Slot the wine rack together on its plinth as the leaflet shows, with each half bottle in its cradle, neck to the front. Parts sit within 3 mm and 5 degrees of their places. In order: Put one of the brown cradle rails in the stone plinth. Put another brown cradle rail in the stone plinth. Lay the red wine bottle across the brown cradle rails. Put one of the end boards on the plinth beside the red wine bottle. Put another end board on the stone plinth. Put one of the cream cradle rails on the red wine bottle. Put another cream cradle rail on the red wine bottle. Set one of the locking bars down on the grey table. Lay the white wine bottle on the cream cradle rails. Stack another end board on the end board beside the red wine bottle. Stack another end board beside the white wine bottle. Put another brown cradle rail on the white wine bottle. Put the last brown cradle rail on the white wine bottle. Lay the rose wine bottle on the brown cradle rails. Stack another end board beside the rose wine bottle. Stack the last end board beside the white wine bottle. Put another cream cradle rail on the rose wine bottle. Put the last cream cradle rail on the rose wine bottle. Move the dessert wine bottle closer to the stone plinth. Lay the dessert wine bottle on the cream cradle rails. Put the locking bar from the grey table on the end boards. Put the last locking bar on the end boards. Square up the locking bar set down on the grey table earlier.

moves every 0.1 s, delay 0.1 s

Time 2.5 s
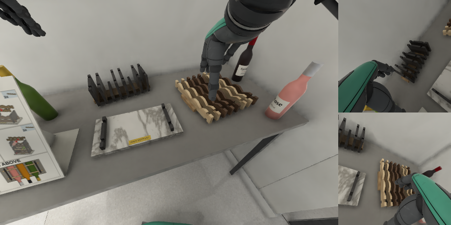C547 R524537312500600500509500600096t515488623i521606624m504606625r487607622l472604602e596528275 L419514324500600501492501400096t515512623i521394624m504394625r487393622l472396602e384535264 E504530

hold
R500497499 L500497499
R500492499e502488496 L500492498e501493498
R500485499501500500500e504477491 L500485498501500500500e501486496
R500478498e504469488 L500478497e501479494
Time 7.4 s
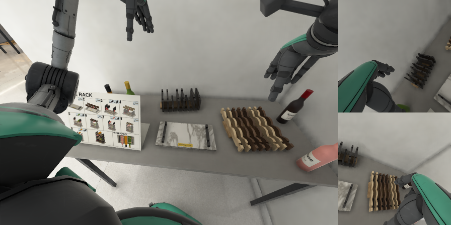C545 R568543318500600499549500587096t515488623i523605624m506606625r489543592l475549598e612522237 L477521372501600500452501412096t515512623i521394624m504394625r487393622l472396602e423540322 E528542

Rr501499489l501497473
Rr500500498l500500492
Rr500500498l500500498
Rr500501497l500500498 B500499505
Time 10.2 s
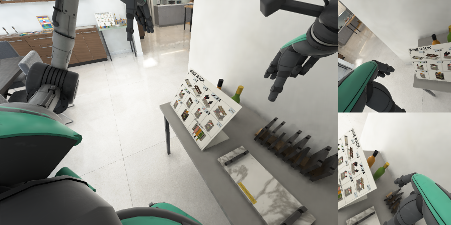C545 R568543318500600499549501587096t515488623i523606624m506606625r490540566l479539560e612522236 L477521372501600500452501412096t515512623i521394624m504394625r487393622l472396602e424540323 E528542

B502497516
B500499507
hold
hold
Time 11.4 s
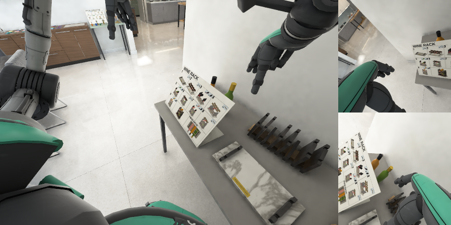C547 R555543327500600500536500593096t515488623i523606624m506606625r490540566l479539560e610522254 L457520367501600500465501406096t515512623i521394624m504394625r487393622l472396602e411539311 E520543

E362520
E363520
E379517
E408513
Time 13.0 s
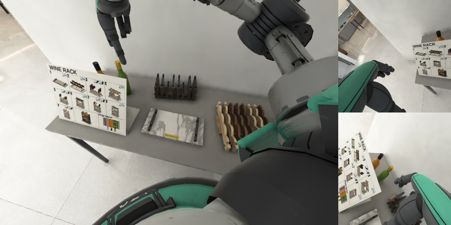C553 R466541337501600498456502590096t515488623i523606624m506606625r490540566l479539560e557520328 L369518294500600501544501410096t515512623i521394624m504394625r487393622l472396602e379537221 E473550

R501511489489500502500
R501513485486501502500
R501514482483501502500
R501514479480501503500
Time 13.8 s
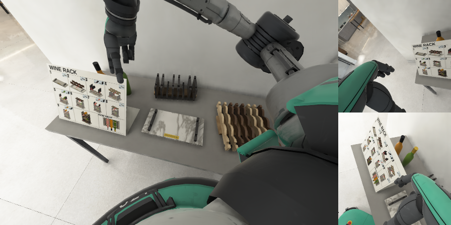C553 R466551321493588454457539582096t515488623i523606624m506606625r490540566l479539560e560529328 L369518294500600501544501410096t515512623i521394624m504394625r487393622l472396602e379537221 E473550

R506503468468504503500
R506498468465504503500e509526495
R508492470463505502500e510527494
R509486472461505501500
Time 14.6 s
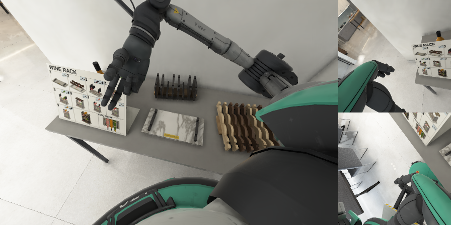C553 R471541295478506403460590515096t515488623i523606624m506606625r490540566l479539560e570548323 L369518294500600501544501410096t515512623i521394624m504394625r487393622l472396602e379537221 E473550

R506451504454506507500
R504445515452507508500
R503443528451508510500e507520488
R502444542451510511500e506518488
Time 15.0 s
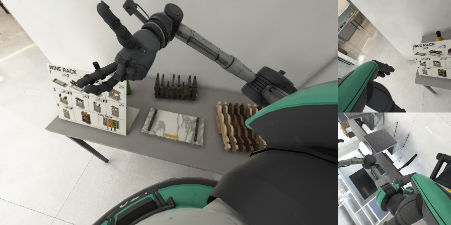C553 R474519296472444422451578462096t515488623i523606624m506606625r490540566l479539560e575557318 L369518294500600501544501410096t515512623i521394624m504394625r487393622l472396602e379537221 E473550

R502450556450512510500e504518488
R503460568448513508500e503519488
R503475577447514504500e503519487
R502494582447513500500e502518487
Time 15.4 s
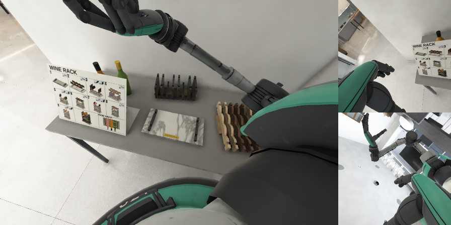C553 R475496320475405482434530431096t515488623i523606624m506606625r490540566l479539560e577564313 L369518294500600501544501410096t515512623i521394624m504394625r487393622l472396602e379537221 E473550

R500513581446510496500e501517486
R498533576446506493500e501518486
R496550565447502490500e501518485
R495566552448498487500e502519483
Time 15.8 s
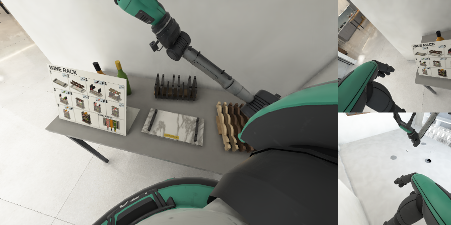C553 R475499356474421555424481437096t515488623i523606624m506606625r490540566l479539560e578571308 L369518294500600501544501410096t515512623i521394624m504394625r487393622l472396602e379537221 E473550

R496575537449495485500e502520480
R500580521452492485500e502521478
R507580507456490486500e503522474
R519578499460490486500e504523470
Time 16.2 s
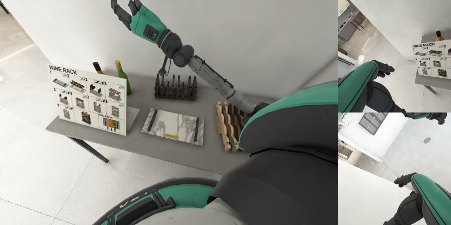C553 R473531375459482589421457456096t515488623i523606624m506606625r490540566l479539560e579577301 L369518294500600501544501410096t515512623i521394624m504394625r487393622l472396602e379537221 E473550

R533573496465492487500e505522465
R547570494469496488500e508520462
R558567493472499488500e510516460
R565564489475500488500e511512460
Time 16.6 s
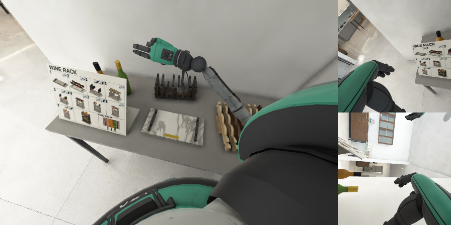C553 R486564374451535580417452470096t515488623i523606624m506606625r490540566l479539560e582586287 L369518294500600501544501410096t515512623i521394624m504394625r487393622l472396602e379537221 E473550

R569559484477501488500e512508460
R570556478478502488500e512505461
R570550472478502489500e512501462
R570544466479501490500e512498463
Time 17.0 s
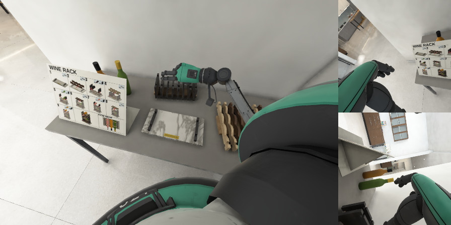C553 R514590366459567562410459486096t515488623i523606624m506606625r490540566l479539560e586590269 L369518294500600501544501410096t515512623i521394624m504394625r487393622l472396602e379537221 E473550

R568538462480501490500e512496465
R565533459481501490500e511494467
R562526458482501491500e510492469
R558520457483501492500e509491471
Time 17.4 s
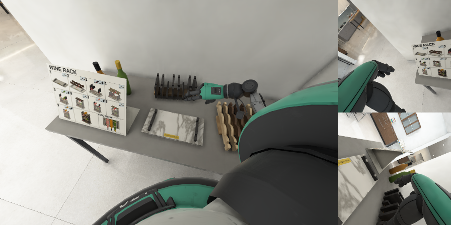C553 R542608349470586541405468497096t515488623i523606624m506606625r490540566l479539560e590589254 L369518294500600501544501410096t515512623i521394624m504394625r487393622l472396602e379537221 E473550

R553515457484501493500e509490474
R548510459485501493500e508490476
R543506462487501493500e507490479
R537503465488501494500e506490482
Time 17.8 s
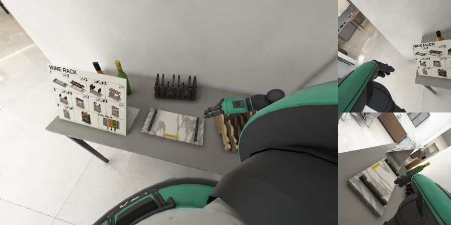C553 R565615330479595521403477505096t515488623i523606624m506606625r490540566l479539560e593585242 L369518294500600501544501410096t515512623i521394624m504394625r487393622l472396602e379537221 E473550

R532501469490501495500e505491485
R527500473491500496500e504492487
R522499478493500497500
R516499484494501497500
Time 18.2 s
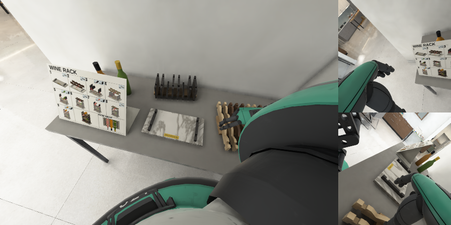C553 R579615316485599507402484508096t515488623i523606624m506606625r490540566l479539560e595582234 L369518294500600501544501410096t515512623i521394624m504394625r487393622l472396602e379537222 E473550

R511499489496501498500
R506499494498500499500
hold
hold
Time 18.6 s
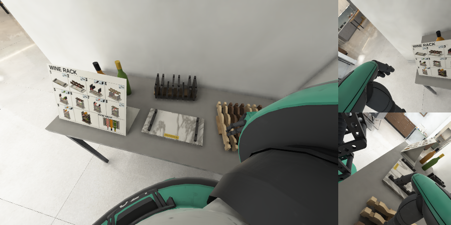C553 R584615310487599502401487510096t515488623i523606624m506606625r490540566l479539560e596580231 L369518294500600501544501410096t515512623i521394624m504394625r487393622l472396602e379537221 E473550

R500500500
hold
R502501502t500503501i500494501m500497500
R511505512t500508501i500489501m500492500e513492511
R521511523t500512501i500486501m500488500e520489522
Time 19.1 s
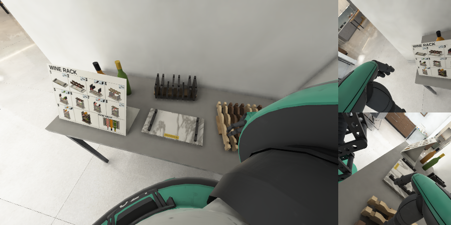C553 R585615311487599501401487510096t515490624i523601625m506604625r490540566l479539560e596579232 L369518294500600501544501410096t515512623i521394624m504394625r487393622l472396602e379537222 E473550

R529515532t500512500i500488500m500488500
R533517537t500511500i500489500m500488500
R534517538500500499500t500512500i500489500m500488500
R532516536t500514500i501489500m500488500
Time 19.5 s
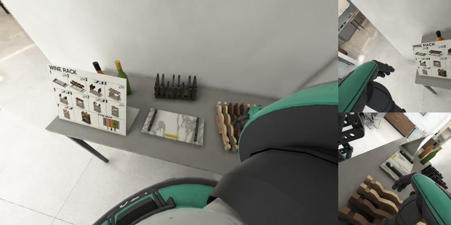C553 R597622324487599501401487509066t515505624i523585626m506588625r490540566l479539560e604576244 L369518294500600501544501410096t515512623i521394624m504394625r487393622l472396602e379537221 E473550

R526513530t500512500i500488500m500488500
R519510522t500510500i500488500m500488500
R511505512t500509500i500489500m500488500
Rt500509500i500494500m500490500
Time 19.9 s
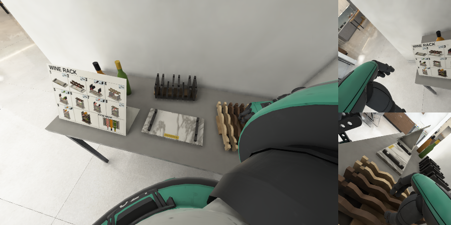C553 R607627335488599501401488509036t515520624i524569626m506572625r490540566l479539560e607574260 L369518294500600501544501410096t515512623i521394624m504394625r487393622l472396602e379537221 E473550

Rt500508500i500496500m500495500
Rt500504500m501497500
Rt500500499
Rt500505499i500497499m500496499r500500499l500500499
R500501501t500502500i500500499m500499500
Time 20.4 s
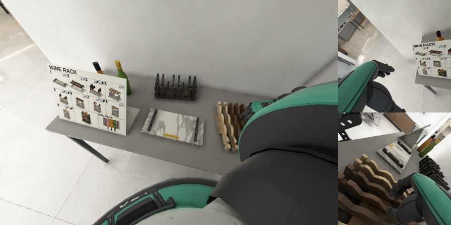C553 R608627336488599501401488509021t515528624i524564626m507564625r490540566l479539560e607573262 L369518294500600501544501410096t515512623i521394624m504394625r487393622l472396602e379537222 E473550

R500505502500501500500i500501500m500501500
R501510503
R501512503500501500500m500501500r500500501l500500501
R501512503
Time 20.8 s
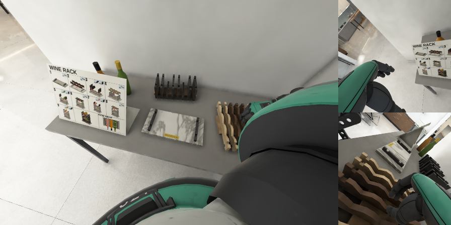C553 R608630336488599501401488510019t515530624i524564625m507564625r490540565l479539559e607574263 L369518294500600501544501410096t515512623i521394624m504394625r487393622l472396602e379537222 E473550

R501513502
R500515500
R500514500
R500510500
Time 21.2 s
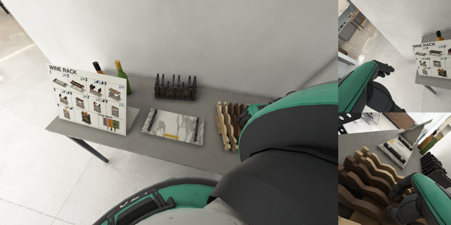C553 R608635337488599501401488511019t515530624i524564625m507564625r490540566l479539560e605575265 L369518294500600501544501410096t515512623i521394624m504394625r487393622l472396602e379537221 E473550

R500505500
R500503500
Rt500502500i500497500m500498500
Rt500505500i500495500m500496500
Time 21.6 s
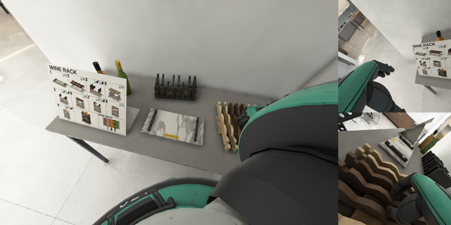C553 R608638337488599502401488511019t515530624i524564625m507564625r490540566l479539560e605575266 L369518294500600501544501410096t515512623i521394624m504394625r487393622l472396602e379537222 E473550

Ri500495500m500496500
Rt500504500i500494500m500495500
Rt500504500i500494500m500496501
Rt500501500i500498499m499500500
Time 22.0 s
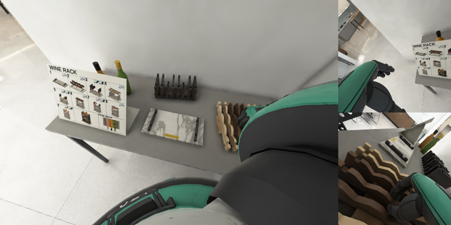C553 R608638337488599501401488511010t515534624i524559626m507559625r490540566l479539560e605575266 L369518294500600501544501410096t515512623i521394624m504394625r487393622l472396602e379537221 E473550

Rt500505498i499497498m499499498r500500499l500500499
Rt501510497i499495498m500497498r500500497l501500497
R500499500t501512496i499494498m500496498
R500494500r500500497l501501497
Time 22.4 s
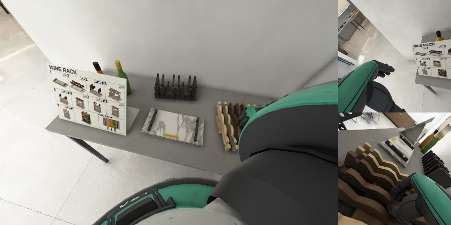C553 R608639337488599501401488511009t515535624i524558626m506559625r490540565l479539559e605575266 L369518294500600501544501410096t515512623i521394624m504394625r487393622l472396602e379537222 E473550

R500488499i498493497m500495498r500500497l501500497
R500480500i498493498r500500497l500500498
R500473500r500500497l500500498
R500471500
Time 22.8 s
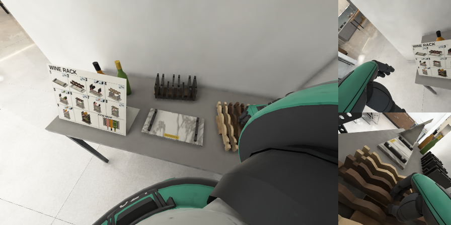C553 R608634337488599501401488511008t515535624i524558625m507558625r490540561l479539555e606575264 L369518294500600501544501410096t515512623i521394624m504394625r487393622l472396602e379537221 E473550

R500475500r500501497l500501498
R500484500
hold
Rr499501499l500501498
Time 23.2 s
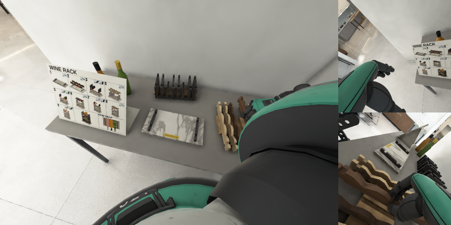C553 R608624337488599501401488511008t515535624i524557626m507558625r491541558l479540553e607573262 L369518294500600501544501410096t515512623i521394624m504394625r487393622l472396602e379537221 E473550

hold
hold
Rr500501499l500501500
R495494501500504500500e501499494
R486485502499511500500
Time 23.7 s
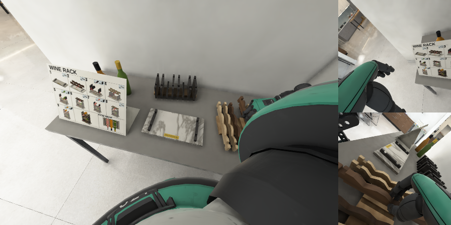C553 R608624337488599501401488511008t515535624i524557626m507558625r490542557l478541551e607573262 L369518294500600501544501410096t515512623i521394624m504394625r487393622l472396602e379537221 E473550

R477478502499516500500
R473478502499518499500
R471481503499519499500
R470486503499519500500
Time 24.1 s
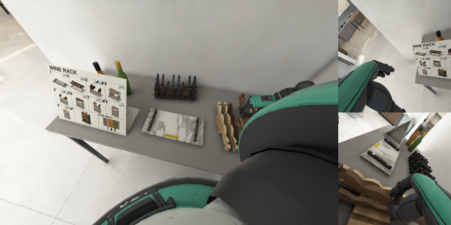C553 R600617338489599502405489530008t515535624i524557626m507558625r490542556l478542551e606575255 L369518294500600501544501410096t515512623i521394624m504394625r487393622l472396602e379537221 E473550

R468491503499519500500
R467495504499519500500
R465499504499519500500
R464503504499519499500
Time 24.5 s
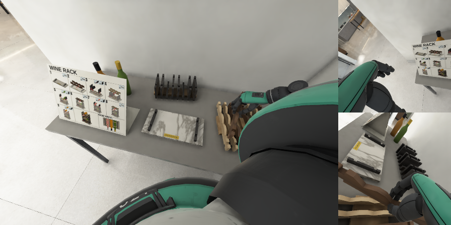C553 R587612340491599504417490555008t515535624i524557626m507558625r490542556l478542551e601580247 L369518294500600501544501410096t515512623i521394624m504394625r487393622l472396602e379537221 E473550

R463506504499519499500
R463507504499519499500
R462508504499519500500
R462508504499518500500
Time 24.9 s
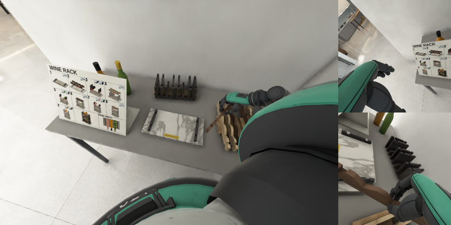C553 R572614342493600504435492576008t515535624i524557626m507558625r490542556l478542551e595584242 L369518294500600501544501410096t515512623i521394624m504394625r487393622l472396602e379537221 E473550

R462508504499518499500
R462508503499519499500
R462508504499519499500
R462508504499519499500e465520502
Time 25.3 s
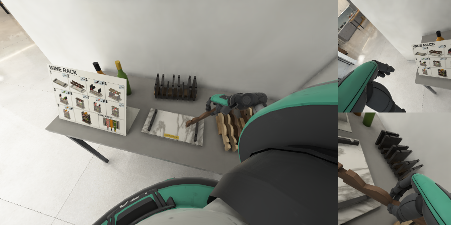C553 R556618344494600505458493590008t515535624i524557626m507558625r490542556l478542551e587590241 L369518294500600501544501410096t515512623i521394624m504394625r487393622l472396602e379537221 E473550

R462508504499519499500e468517505
R462508504499519499500e478511509
R463507504499519498500e487507515
R464508504499519498500e488507520
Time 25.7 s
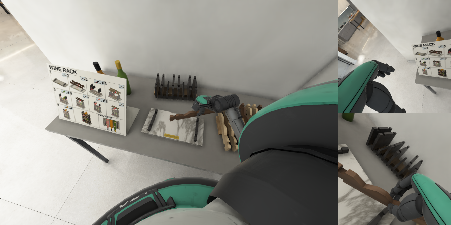C553 R540621346495600504484495599008t515535624i524557626m507558625r490542556l478542551e575596243 L369518294500600501544501410096t515512623i521394624m504394625r487393622l472396602e379537221 E473550

R464508505500519499500e487507524
R463508505500519499500e482508525
R465506504500518499500e476507523
R469505503499516499500e477505522
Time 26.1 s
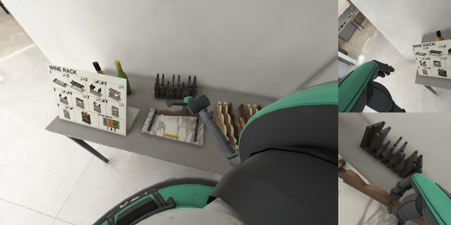C553 R525625348498600504511496599008t515535624i524557626m507558625r490542556l478542551e569599253 L369518294500600501544501410096t515512623i521394624m504394625r487393622l472396602e379537221 E473550

R478503502500511500500e484503517
R490501501500505500500e494501509
hold
hold
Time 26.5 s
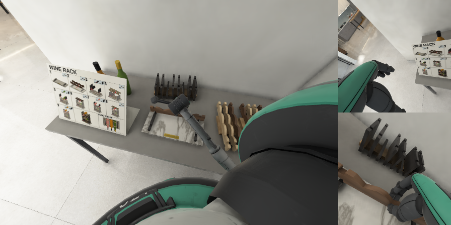C553 R515627348499600504527497596008t515535624i524557626m507558625r490542556l478542551e563600259 L369518294500600501544501410096t515512623i521394624m504394625r487393622l472396602e379537221 E473550

R501500500
R500503501500500501500
R500508503501500502500t502511497r500501499
R500511504502500502500
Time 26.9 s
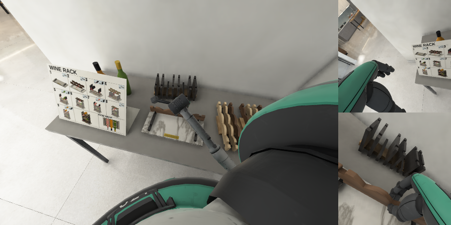C553 R515627349498600504527497596008t515535624i524557626m507558625r490542556l478542551e562600259 L369518294500600501544501410096t515512623i521394624m504394625r487393622l472396602e379537221 E473550

R501511502
R501510500
R500510500
R500510500
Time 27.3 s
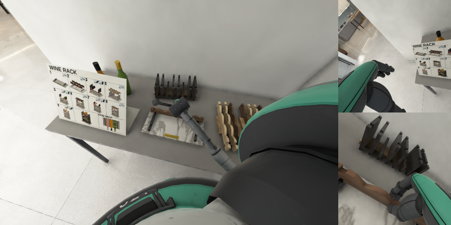C553 R515632350497600505527496596008t515535624i524558626m507558625r490543556l478542551e563600258 L369518294500600501544501410096t515512623i521394624m504394625r487393622l472396602e379537221 E473550

R500509500
R500506500
R500505500
hold
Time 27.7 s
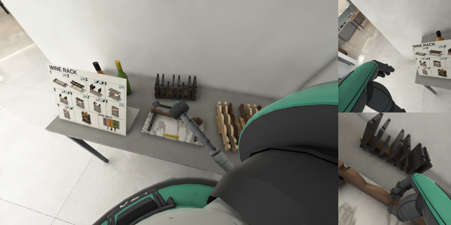C553 R515635350496600506527495596008t515535624i523557626m507558625r490543556l478542551e563600258 L369518294500600501544501410096t515512623i521394624m504394625r487393622l472396602e379537222 E473550

hold
hold
R500501499499499501500
R500500499
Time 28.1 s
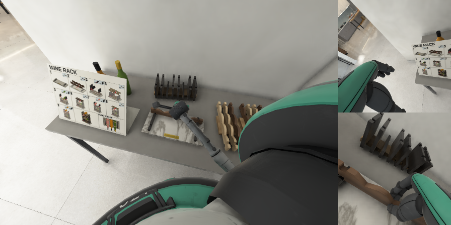C553 R515635350496600506527496596008t515535624i523557626m507558624r490543556l478542551e563600258 L369518294500600501544501410096t515512623i521394624m504394625r487393622l472396602e379537222 E473550

R500500499498498500500
hold
R499502499
R499504499499500499500
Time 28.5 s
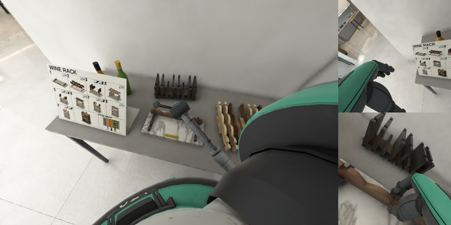C553 R515636349496600504525498597008t515535624i523557626m507558625r490543556l478542551e564600257 L369518294500600501544501410096t515512623i521394624m504394625r487393622l472396602e379537221 E473550

R500505500499500498500
R500504500
R500503500500500499500
hold
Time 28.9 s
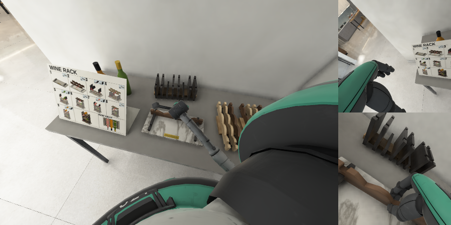C553 R515637350497600503525498597008t515535624i523557626m507558624r490543556l478542551e563600258 L369518294500600501544501410096t515512623i521394624m504394625r487393622l472396602e379537222 E473550

hold
Rt501506499i500497499m499498500
Rt500501500i500501500m500500501
Rt500499500m500501500
Rt500499499i500502500m500502499
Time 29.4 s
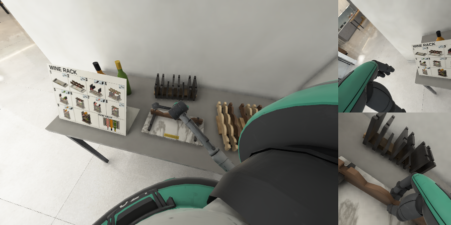C553 R515637350498600503525498597010t515534625i524558626m507558625r490543556l478542551e563600258 L369518294500600501544501410096t515512623i521394624m504394625r487393622l472396602e379537222 E473550

Rt500498499i500502500m500502499
Rt500497500i500503500m500503500
Rt500495500i500506499m500505500r500498504l501498502
Rr500499504l500499503
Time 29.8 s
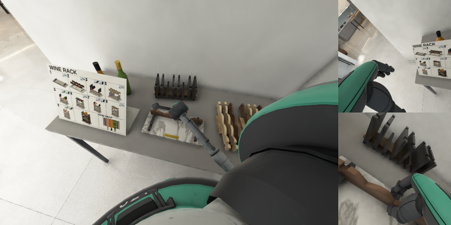C553 R515638350498600503525498597015t515531624i524561626m507561625r490543556l478542551e563600258 L369518294500600501544501410096t515512623i521394624m504394625r487393622l472396602e379537221 E473550

Rt500498500i500503500m500503501r500498507l500498505
Rl500499504
R500492499r500500503
R500477499r500500502l501500502
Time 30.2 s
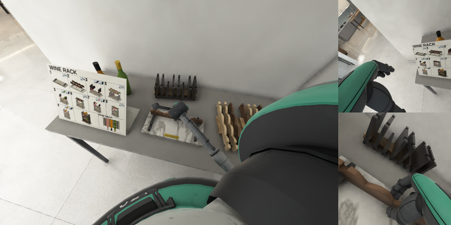C553 R515637349498600503525498597022t515528624i524565625m507565625r490540563l478539557e563600258 L369518294500600501544501410096t515512623i521394624m504394625r487393622l472396602e379537221 E473550

R507469500500496500500t500503500i500499500m500498500r500500502l501500503
R520470499500491500500t501508498i500497499m500496498r500500501l501500501
R531477497500486500500t500502500i500499500m500499500r500500501l500500501
R537483496500483500500t500498500
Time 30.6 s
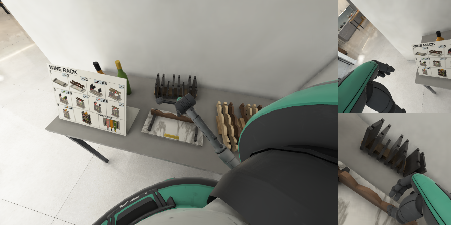C553 R520626349498600503517497599015t516533623i524563625m507563624r490541565l479539559e567600258 L369518294500600501544501410096t515512623i521394624m504394625r487393622l472396602e379537221 E473550

R540487495500481500500e548481490
R540488495500481500500e548477488
R540489495500481500500
R540489496500481501500
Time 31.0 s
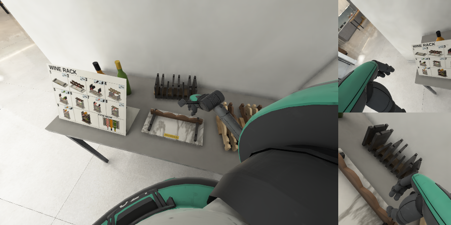C553 R536620347498600503490497599019t515530624i524564625m507564625r490541566l479539559e585592254 L369518294500600501544501410096t515512623i521394624m504394625r487393622l472396602e379537221 E473550

R540489495500481501500
R539490495500482501500
R539492495500482500500
R540494495500481500500
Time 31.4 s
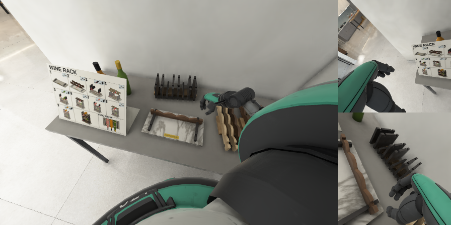C553 R552616344497600503463496593020t515529624i524564625m507564625r490541566l479539559e601580247 L369518294500600501544501410096t515512623i521394624m504394625r487393622l472396602e379537222 E473550

R539496495500481501500
R539499495500481501500
R539502495500481501500
R539503495500481500500
